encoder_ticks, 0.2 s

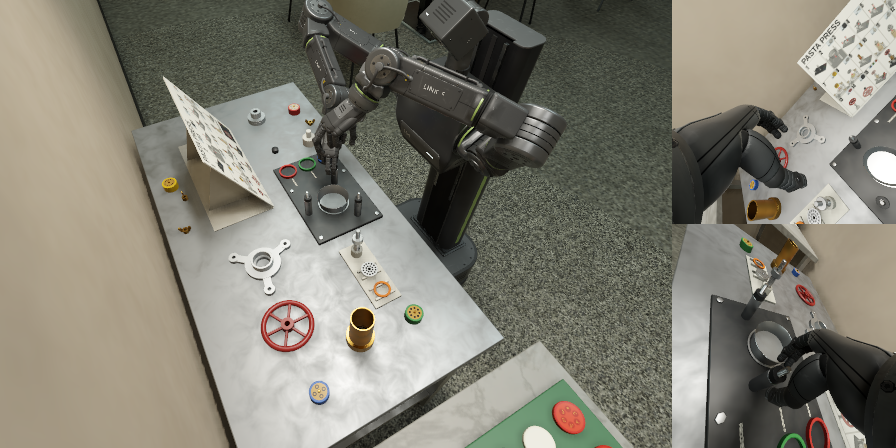R joints 130 50 -125 140 74 -42 51, 381 -84 87, 0 0 -100, 68 73 -1, 37, tips 13 15 104, 20 65 105, 6 64 105, -8 34 52, -18 33 47. L joints 150 34 -111 101 110 -73 53, 467 86 340, 0 0 -100, -98 18 0, 60, tips 12 -3 104, 20 -76 105, 5 -75 105, -9 -34 56, -18 -33 50. Torso joints 514. Base. Camera 790 656 916, -29 -52 -80, -87 49 0
3526,2612,620,3644,2894,1575,2628,37,13,15,104,20,65,105,6,64,105,-8,34,52,-18,33,47,3749,2431,783,3201,3302,1212,2655,60,12,-3,104,20,-76,105,5,-75,105,-9,-34,56,-18,-33,50,514,0,0,2048

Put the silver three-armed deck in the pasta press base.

3530,2614,621,3645,2900,1574,2624,38,13,13,104,20,65,105,6,64,105,-8,34,54,-18,33,48,3749,2431,783,3201,3302,1212,2655,60,12,-3,104,20,-76,105,5,-75,105,-9,-34,56,-18,-33,50,514,0,0,2048
